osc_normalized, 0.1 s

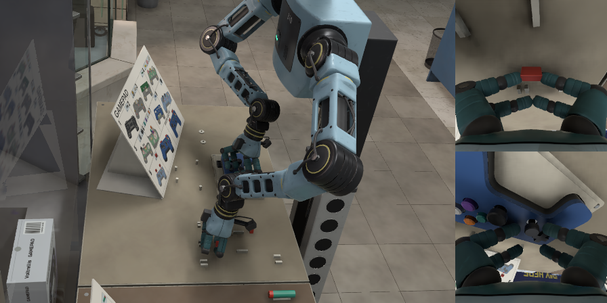R 200 33 34, 30 17 -94, -51 86 0, 27, tips 19 -21 109, 19 22 109, -19 20 108, -19 -20 108. L 305 302 4, 21 -3 -98, 13 99 0, 20, tips 19 18 107, 19 -18 108, -19 -5 102, -19 10 103. Base. Camera 520 1326 1069, -18 -79 -58, -98 13 12

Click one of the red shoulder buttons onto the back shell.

[0.000, 0.000, 0.000, 0.000, 0.000, 0.000, 0.53, 0.000, 0.000, 0.000, 0.000, -0.006, 0.006, 0.000, 0.000, 0.000, 0.000, 0.000, 0.000, 0.000, 0.000, 0.000, 0.000, 0.000, 0.000, 0.90, 0.000, 0.000, 0.000, 0.000, -0.006, 0.006, 0.000, -0.009, 0.008, 0.000, 0.011, 0.008, 0.000, 0.000, 0.000]
